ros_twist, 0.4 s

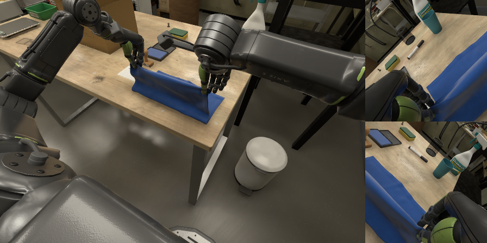R 470 181 1007, 1 5 -100, 98 21 2, 0, tips 17 38 125, 22 54 127, 3 51 127, -12 47 122, -28 49 110. L 487 452 992, 2 0 -100, -98 21 -2, 1, tips 15 -37 125, 20 -55 127, 3 -53 127, -13 -47 122, -28 -49 109. Camera 88 42 1343, 55 31 -78, 50 -87 0

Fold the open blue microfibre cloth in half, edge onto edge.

right_twist: {linear: {x: 0.034, y: -0.004, z: -0.006}, angular: {x: 0.00, y: 0.00, z: 0.00}}
right_gripper: {position: 0.000}
right_thumb: {thumb_x: 0.000, thumb_y: 0.000, thumb_z: 0.000}
right_index: {index_x: 0.000, index_y: 0.000, index_z: 0.000}
right_middle: {middle_x: 0.000, middle_y: 0.000, middle_z: 0.000}
right_ring: {ring_x: 0.000, ring_y: 0.000, ring_z: 0.000}
right_little: {little_x: 0.000, little_y: 0.000, little_z: 0.000}
left_twist: {linear: {x: 0.031, y: -0.003, z: -0.002}, angular: {x: 0.00, y: 0.00, z: 0.00}}
left_gripper: {position: 0.000}
left_thumb: {thumb_x: 0.000, thumb_y: 0.000, thumb_z: 0.000}
left_index: {index_x: 0.000, index_y: 0.000, index_z: 0.000}
left_middle: {middle_x: 0.000, middle_y: 0.000, middle_z: 0.000}
left_ring: {ring_x: 0.000, ring_y: 0.000, ring_z: 0.000}
left_little: {little_x: 0.000, little_y: 0.000, little_z: 0.000}
